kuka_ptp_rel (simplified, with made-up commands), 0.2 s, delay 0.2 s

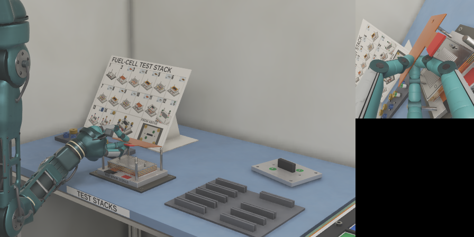R joints -45 -15 115 54 34 113, 464 205 109, 96 21 -20, -19 -8 -98, 0, tips 0 -9 152, 5 3 151, -5 3 150. Torso joints 635. Base. Camera -216 -1256 641, 49 83 -27, 86 -51 0

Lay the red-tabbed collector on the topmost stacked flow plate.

PTP_REL {A1 -0.11, A2 -0.03, A3 -2.46, A4 -1.72, A5 1.33, A6 2.92}
GRIP(34.5)
